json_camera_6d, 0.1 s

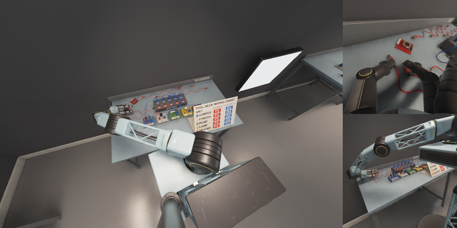R -509 -82 1228, 46 -37 81, 89 20 -41, 22, tips 0 -24 176, 30 124 158, 0 21 178, -30 121 160. Camera 1891, 0 -53 -85
{"arm": {"position": [-0.509, -0.082, 1.228], "rotation": [0.007, -0.908, -0.419, 0.890, 0.197, -0.412], "gripper": 0.022, "thumb": [0.000, -0.024, 0.176], "index": [0.030, 0.124, 0.158], "middle": [0.000, 0.021, 0.178], "ring": [-0.030, 0.121, 0.160]}}

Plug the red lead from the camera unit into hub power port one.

{"arm": {"position": [-0.512, -0.080, 1.233], "rotation": [0.023, -0.903, -0.429, 0.887, 0.216, -0.407], "gripper": 0.022, "thumb": [0.000, -0.023, 0.176], "index": [0.030, 0.125, 0.158], "middle": [0.000, 0.022, 0.178], "ring": [-0.030, 0.125, 0.157]}}
